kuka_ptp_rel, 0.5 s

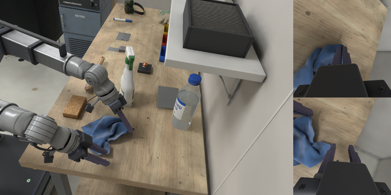R joints 11 72 72 25 -57 -41, 726 -218 63, 60 25 -76, 38 -92 0, 32. L joints -18 116 116 -1 -55 52, 783 -72 50, 55 -17 -82, 42 -79 45, 2. Torso joints 656. Camera 837 -596 714, -1 73 -68, 99 12 12

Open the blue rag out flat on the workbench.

L: PTP_REL {A1 2.94, A2 -25.9, A3 -25.9, A4 14.10, A5 15.68, A6 -3.44}
L: GRIP(0.0)
